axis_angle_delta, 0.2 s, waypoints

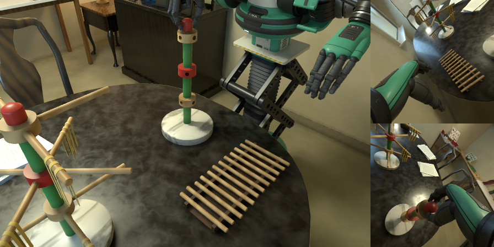R 525 73 384, 0 -1 -100, 86 -51 1, 25, tips 12 26 124, 24 67 125, 5 65 125, -9 40 59, -21 39 54. L 410 445 313, 0 0 -100, -100 0 0, 96, tips 15 12 123, 21 -106 124, 4 -106 125, -13 -107 122, -28 -104 102. Base. Camera 1019 674 627, -50 -61 -61, -78 63 0

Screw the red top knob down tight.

right position: 0.1 0.0 0.0; rotation: 0.00 0.02 1.00 16.4; gripper: 2.7; thumb: 0.2 -0.1 0.0; index: 0.0 0.3 0.0; middle: 0.0 0.1 0.0; ring: 0.0 0.0 0.0; little: 0.1 0.0 0.0
left position: 0.1 0.0 0.0
base: 0.0 0.0 0.0
